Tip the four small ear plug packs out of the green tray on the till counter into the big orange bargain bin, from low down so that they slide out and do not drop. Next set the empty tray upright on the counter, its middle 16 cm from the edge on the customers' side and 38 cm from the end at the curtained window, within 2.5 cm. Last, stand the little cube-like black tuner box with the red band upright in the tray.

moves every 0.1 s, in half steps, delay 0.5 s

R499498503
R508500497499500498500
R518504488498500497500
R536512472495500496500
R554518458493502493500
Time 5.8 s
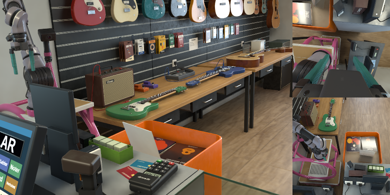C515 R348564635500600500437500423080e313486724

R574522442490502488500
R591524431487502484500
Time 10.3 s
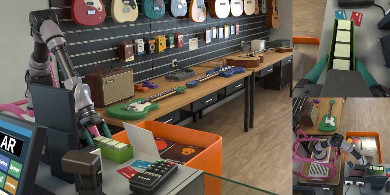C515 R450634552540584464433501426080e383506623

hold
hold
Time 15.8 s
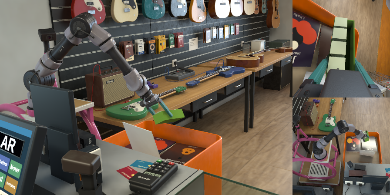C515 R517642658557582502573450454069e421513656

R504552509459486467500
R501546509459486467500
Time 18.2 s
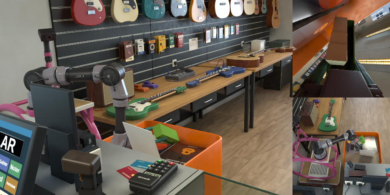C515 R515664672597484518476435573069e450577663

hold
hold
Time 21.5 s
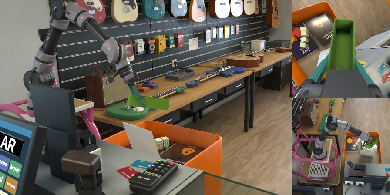C515 R482604604535593491516485402069e397492661

R425498382508548502500
R429502384508546502500
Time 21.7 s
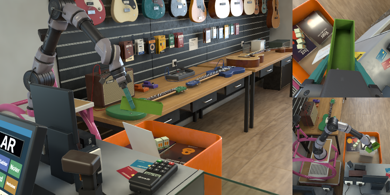C515 R475604592532594490499489401069e397494657

R434510391508544502500
R439526403506536501500
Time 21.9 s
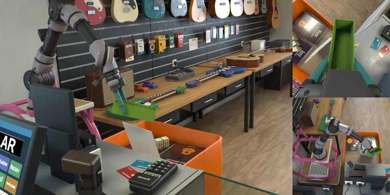C515 R467605579530595488482493402068e398496653

R449544421503524501500
R464558445500512500500
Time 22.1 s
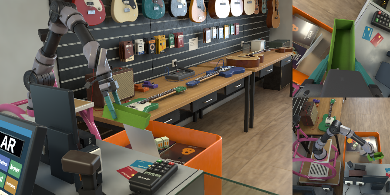C515 R460605566526595486465496406068e399499647

R476564463500506500500e512540459
R480564480e511534469
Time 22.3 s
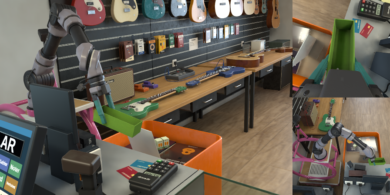C515 R451606551523596485447499415068e400503641

R480560491
R481552503
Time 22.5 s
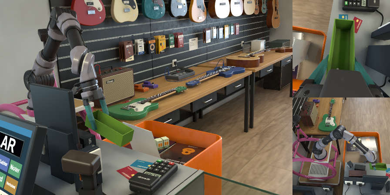C515 R447609544521597485440500420068e401508635

R482548512
R485542514
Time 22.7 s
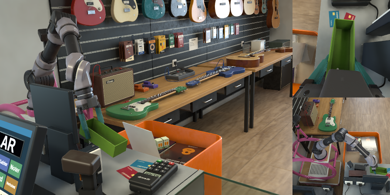C515 R444616538520597484437501422068e402512630

R489532512
R493516507
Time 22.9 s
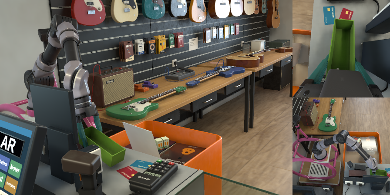C515 R441623536520597485437501423068e403515627

hold
hold
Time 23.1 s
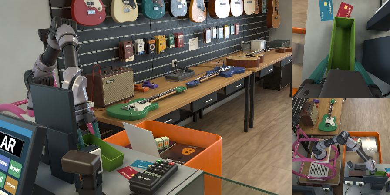C515 R439629536521596484437500422069e402516626

R499496503500500500500
hold
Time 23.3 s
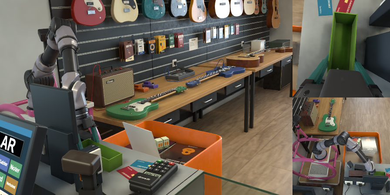C515 R438633537521596484437500423069e402517625

hold
hold
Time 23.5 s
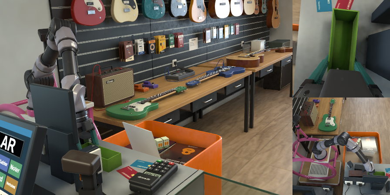C515 R438634538521596484437500423069e402517625

R499496503500500500511
hold
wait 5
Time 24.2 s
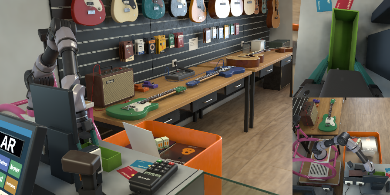C515 R438634538521597484437500422069e402517625

hold
R501496504
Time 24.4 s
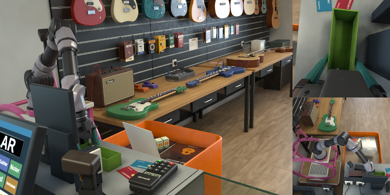C515 R437634538520597484437500423080e402517625

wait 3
R499486503
R498470504
R496446505
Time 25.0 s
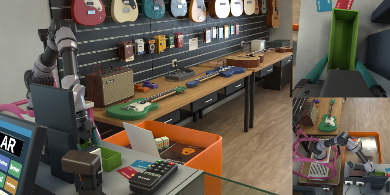C515 R438634538520597484437500423080e402517625

R495428508
R498412518500504500500
R499404534501510502500
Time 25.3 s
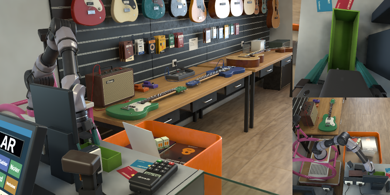C515 R438634538520597484437500423080e402517625

R501408564501518502500
R498420589501528502500
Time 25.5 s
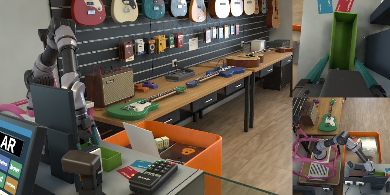C515 R437629538521597484437500423080e401514627

R483442606507538503500
R462462613510544505500e495452594
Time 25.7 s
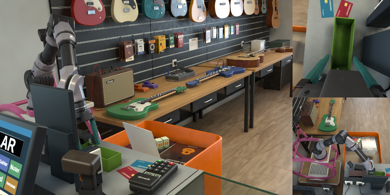C515 R437620539520596484436500423080e399510631

R442488612517546508500e493464581
R433504613520548509500
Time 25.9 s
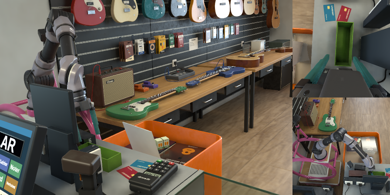C515 R437609547519597482430500429080e398504638

R428512609521548510500
R428510609520548509500
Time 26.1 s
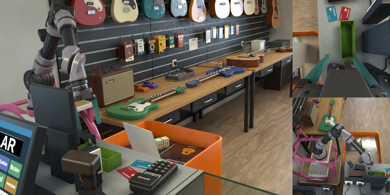C515 R436604556516597482423501437080e397497649

R427516605517544508500
R430524598514538507500
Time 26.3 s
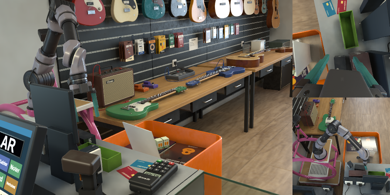C515 R428603570510599486411503454080e396493658

R438526581510528505500
R448524563507520503500e481488522
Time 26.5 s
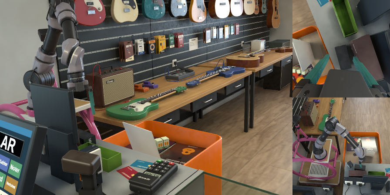C515 R423604578506599490406503466080e394490664

R459518543503512501500
R472514530501508502500
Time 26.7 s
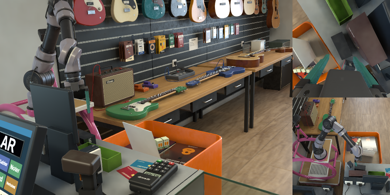C515 R416605589503600495402502482080e390487669

R485506514
hold
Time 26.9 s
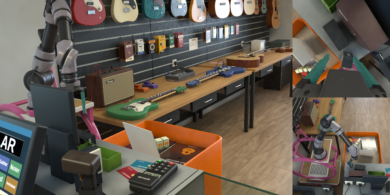C515 R409608598501600499400501493080e387485672

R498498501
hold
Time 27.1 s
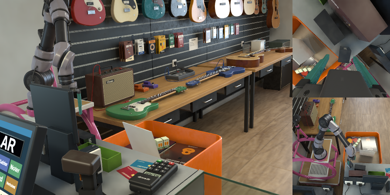C515 R405611602501600500400501498080e385484674

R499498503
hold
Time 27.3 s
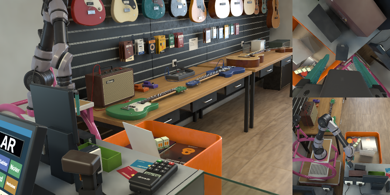C515 R403612604500600500400500500080e385483674

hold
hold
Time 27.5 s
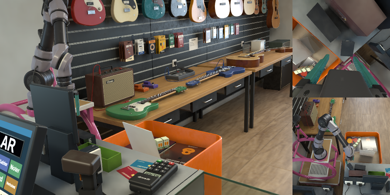C515 R403612604500600500400500500080e385484674

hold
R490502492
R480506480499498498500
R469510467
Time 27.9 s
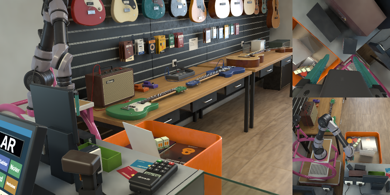C515 R403612604500600500400500500080e385484674

R463518462500496500495
R470534469
R483546485500498500493
R492542495
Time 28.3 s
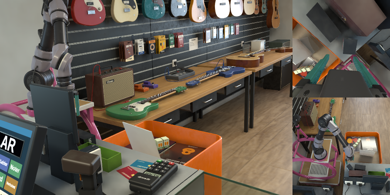C515 R402612602500600500400500500080e385484672

R497532499
R501516502
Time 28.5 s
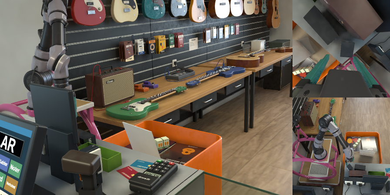C515 R398614599501600500400501499080e386485669

hold
hold
